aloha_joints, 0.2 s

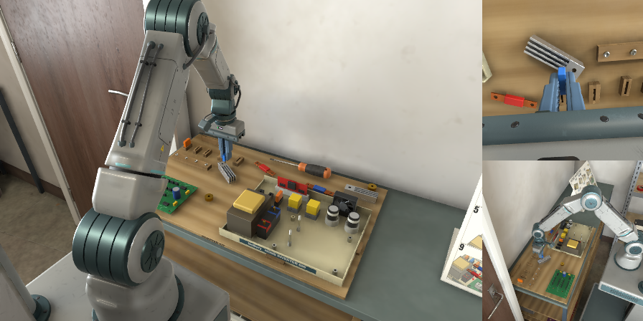R joints -15 41 5 96 -4 43 18, 574 176 76, 0 0 -100, -7 100 0, 8. Torso joints 556. Base. Camera -158 -390 702, 67 47 -57, 56 -83 -2
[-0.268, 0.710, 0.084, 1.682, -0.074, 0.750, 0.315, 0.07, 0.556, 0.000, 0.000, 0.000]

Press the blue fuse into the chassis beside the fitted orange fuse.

[-0.180, 0.657, 0.083, 1.784, -0.076, 0.704, 0.233, 0.00, 0.556, 0.000, 0.000, 0.000]
